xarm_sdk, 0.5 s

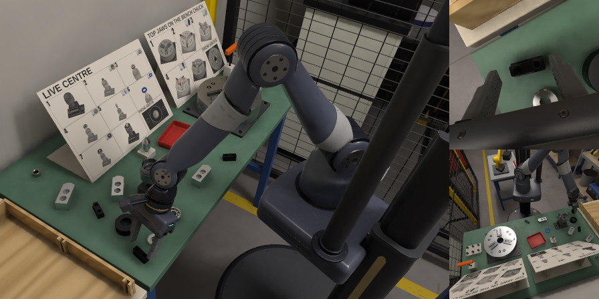R 270 473 49, -4 40 -92, 100 9 0, 59. Base. Camera -177 749 863, 47 -57 -67, -70 -71 11
arm.set_servo_cartesian([270.0, 472.9, 48.8, -179.8, -23.5, 95.2])
arm.set_gripper_position(457)
base.move(0.0, 0.0, 0.0)

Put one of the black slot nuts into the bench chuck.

arm.set_servo_cartesian([271.0, 479.0, 39.4, -180.4, -23.6, 95.4])
base.move(-0.1, 0.0, 0.0)
